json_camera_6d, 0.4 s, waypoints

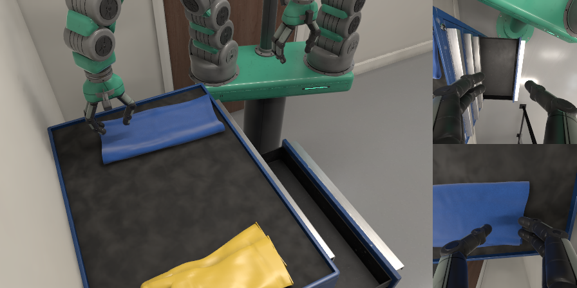R -260 -53 983, 2 69 72, -93 27 -24, 44, tips 0 -31 146, 12 30 147, -12 30 147. L 210 -247 1043, 2 70 72, 91 -31 28, 68, tips 0 43 146, 12 -42 147, -12 -42 147. Camera 1689, -2 -70 -72
{"right": {"position": [-0.260, -0.053, 0.983], "rotation": [0.363, 0.668, -0.650, -0.932, 0.274, -0.239], "gripper": 0.044, "thumb": [0.000, -0.031, 0.146], "index": [0.012, 0.030, 0.147], "middle": [-0.012, 0.030, 0.147]}, "left": {"position": [0.210, -0.247, 1.043], "rotation": [-0.418, -0.648, 0.637, 0.908, -0.310, 0.281], "gripper": 0.068, "thumb": [0.000, 0.043, 0.146], "index": [0.012, -0.042, 0.147], "middle": [-0.012, -0.042, 0.147]}}

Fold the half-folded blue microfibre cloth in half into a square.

{"right": {"position": [-0.270, -0.034, 1.014], "rotation": [0.350, 0.671, -0.654, -0.937, 0.263, -0.231], "gripper": 0.032, "thumb": [0.000, -0.027, 0.145], "index": [0.012, 0.026, 0.147], "middle": [-0.012, 0.026, 0.147]}, "left": {"position": [0.210, -0.248, 1.043], "rotation": [-0.418, -0.648, 0.637, 0.908, -0.310, 0.281], "gripper": 0.069, "thumb": [0.000, 0.043, 0.146], "index": [0.012, -0.042, 0.147], "middle": [-0.012, -0.042, 0.147]}}
